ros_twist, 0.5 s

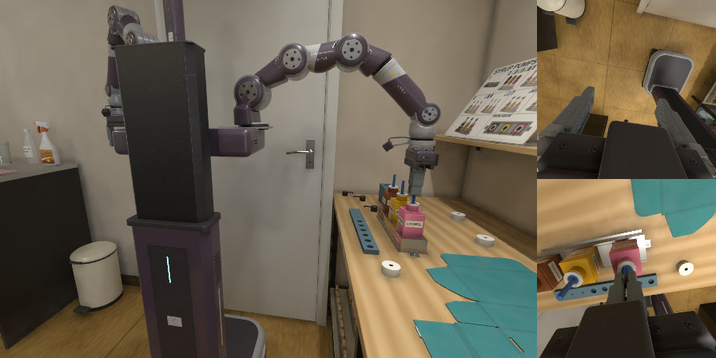R 35 -696 184, 0 0 -100, -100 0 0, 8. L 197 442 300, 0 0 -100, 0 -100 0, 94. Base. Camera -763 -400 394, 95 19 -23, 19 -98 -1

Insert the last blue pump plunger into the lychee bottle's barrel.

right_twist: {linear: {x: 0.000, y: 0.000, z: -0.001}, angular: {x: 0.01, y: 0.00, z: 0.00}}
right_gripper: {position: 0.023}
left_twist: {linear: {x: 0.000, y: 0.000, z: 0.000}, angular: {x: 0.00, y: 0.00, z: 0.00}}
left_gripper: {position: 0.094}
cmd_vel: {linear: {x: 0.000, y: 0.000}, angular: {z: 0.000}}
